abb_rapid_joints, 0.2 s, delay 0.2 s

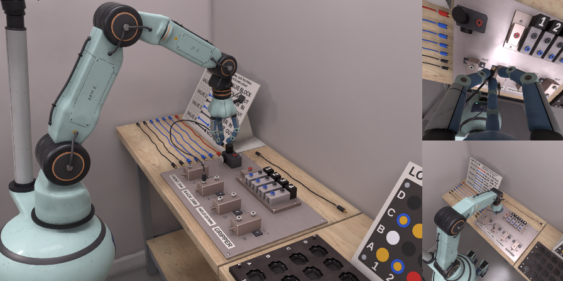R joints 4 16 98 1 56 109, 477 -32 157, 2 1 -100, -40 -92 -1, 15, tips 0 -14 150, 17 10 146, -12 6 151. Torso joints 255. Camera -279 -1015 755, 53 73 -44, 81 -59 -2
MoveAbsJ [4.1,16.3,97.7,1.4,56.2,108.5], vmax, fine, tool0;
g_MoveTo 15.2;
Set_thumb [0.0,-13.7,149.7];
Set_index [17.3,9.7,146.4];
Set_middle [-11.5,6.4,150.7];
Set_torso [255.0];

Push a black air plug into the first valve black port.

MoveAbsJ [8.0,18.0,95.6,5.5,57.4,117.2], vmax, fine, tool0;
g_MoveTo 0.6;
Set_thumb [0.0,-9.4,148.0];
Set_index [17.2,9.7,146.5];
Set_middle [-5.0,-1.5,146.7];
